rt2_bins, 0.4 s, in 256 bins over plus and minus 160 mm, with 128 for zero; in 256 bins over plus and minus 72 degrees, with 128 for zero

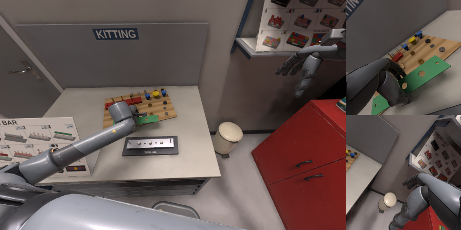R 521 -295 1266, 0 0 -100, 100 0 0, 96, tips 17 -13 122, 29 106 123, 6 107 125, -18 107 121. L 514 295 940, 1 0 -100, -93 -37 -1, 47, tips 17 -14 124, 26 -78 125, 6 -78 124, -13 -41 62. Base. Head 10 50. Camera 126 13 1500, 63 11 -77, 17 -98 0

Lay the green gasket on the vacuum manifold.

0 128 128 128 128 128 128 0 128 128 128 128 128 128 128 128 128 128 128 128 79 71 137 128 129 119 170 128 128 128 128 128 128 128 128 128 128 128 128 128 128 128 128 128
